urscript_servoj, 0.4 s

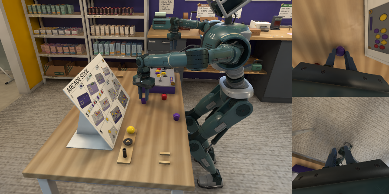R joints 113 95 -102 124 -85 101 82, 310 -410 123, 0 0 -100, -79 -61 0, 25. L joints 104 52 -115 97 -83 75 -73, 481 282 36, 0 0 -100, 90 -43 0, 28. Torso joints 326. Base. Camera 378 1232 572, 8 -87 -49, -100 -10 0
servoj([1.9763, 1.6577, -1.7747, 2.1682, -1.4840, 1.7549, 1.4393]) # right
rq_move(198) # right
servoj([1.8089, 0.9042, -2.0128, 1.6882, -1.4520, 1.3042, -1.2763]) # left
rq_move(190) # left
set_torso([0.326])
set_base([0.000, 0.000, 0.0000])

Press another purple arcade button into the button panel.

servoj([1.8165, 0.9061, -2.0092, 1.6901, -1.4469, 1.3138, -1.2770]) # left
rq_move(255) # left
